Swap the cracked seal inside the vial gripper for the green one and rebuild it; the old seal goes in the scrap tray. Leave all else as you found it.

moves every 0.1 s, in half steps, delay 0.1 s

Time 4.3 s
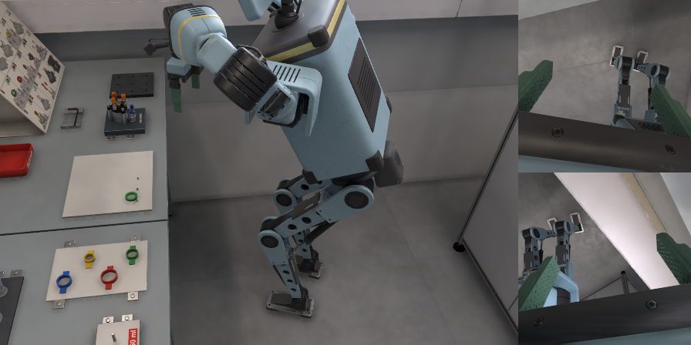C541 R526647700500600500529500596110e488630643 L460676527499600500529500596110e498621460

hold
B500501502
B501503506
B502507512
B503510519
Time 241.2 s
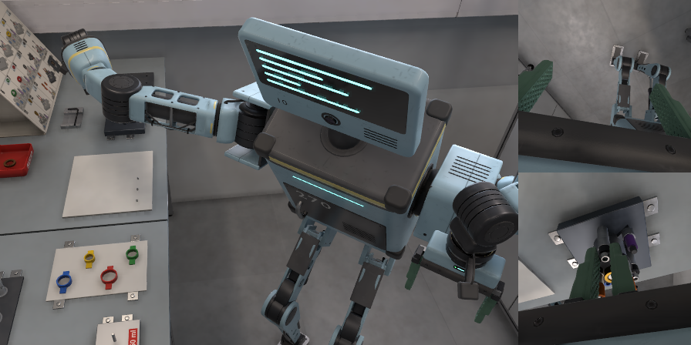C541 R391717576521598502483501599014e422666510 L586676372500600499416500554110e660622391

R501498496480400496487
R500500497496480499500
R499500502514566501500
R499502504523608503500
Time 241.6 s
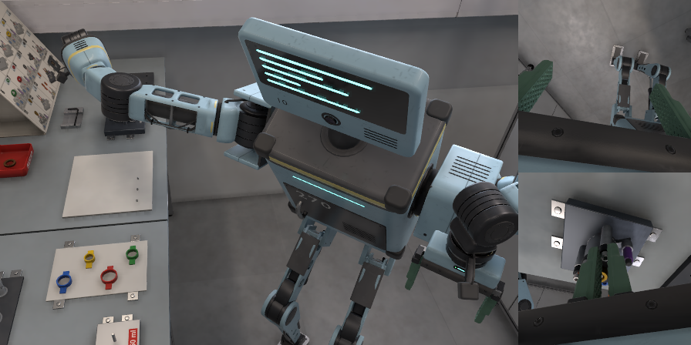C541 R391717576521598503448508585009e422665509 L586676372500600499416500554110e660622391

R499502504525616505500
R501500506525616505500e499506507
R501500506522600505514
R500500503504520501505
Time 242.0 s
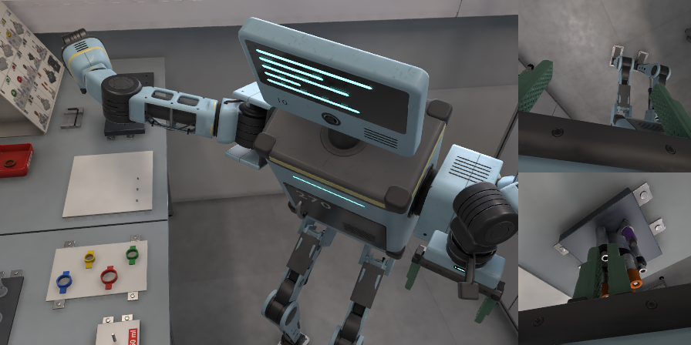C541 R391717577521598502530491595009e422667510 L586676372500600499416500554110e661622391

R498502499487432497500
R500502497478390495500
R501500496475384495500
R503498497477386497500
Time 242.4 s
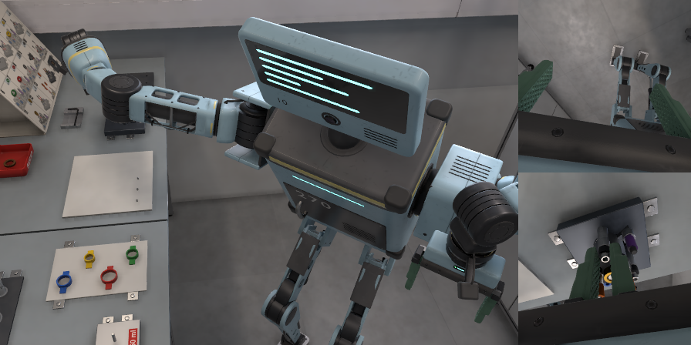C541 R391717576521598503483501599014e422666510 L586676372500600499416500554110e660622391

R501498496480400496487
R500500497496480499500
R499500502513566503500
R497500503523608503500
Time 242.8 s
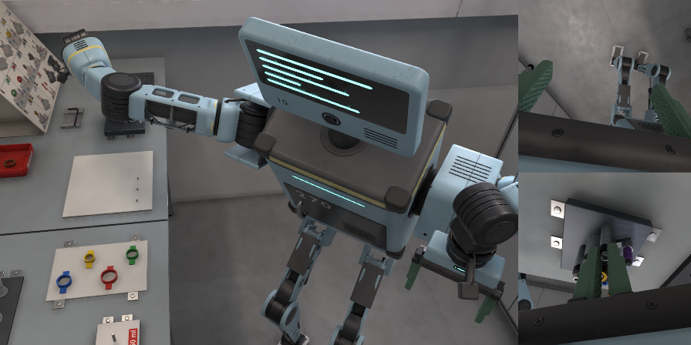C541 R391717576520598503448508585009e422665509 L586676372500600499416500554110e660622391

R499500504525616505500
R499500504525616505500
R501500506522600505514
R500502503504520501505
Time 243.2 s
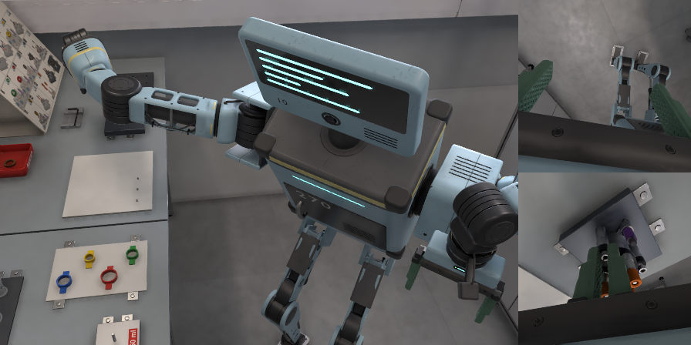C541 R391717577521598503530491595009e422667510 L586676372500600499416500554110e660622391

R498502499487434497500
R498500496478392495500e502484494
R501500496475384495500
R504500495475384495500
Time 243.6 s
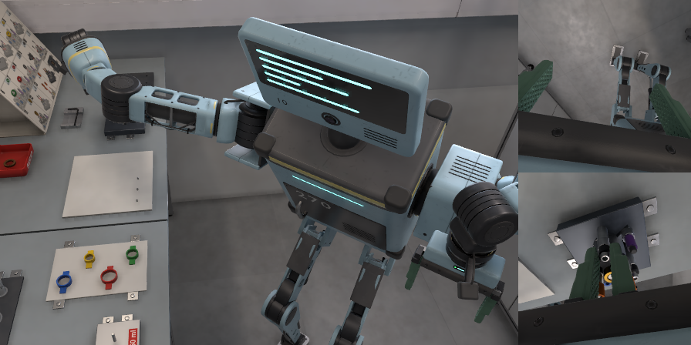C541 R391717576521598503483501599014e422666509 L586676372500600499416500554110e660622391

R503498497480400496486
R498500499496480499500
R497500500513566503500
R497500503523608503500
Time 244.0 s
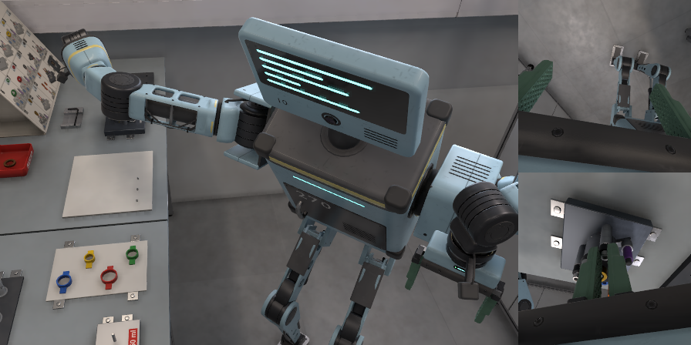C541 R391717576521598503448509585009e422664509 L586676372500600499416500554110e660622391

R499500504525616505500
R499500504525616505500
R499500504523600503514
R497502503506520499505
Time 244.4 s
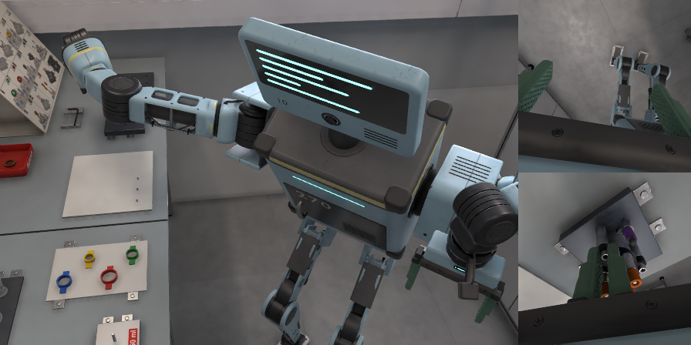C541 R391717576521598502530491595009e422667510 L586676372500600499416500554110e660622391

R498502499486432499500
R501500496477392497500
R501500496477384497500
R503500497477384497500e502480491
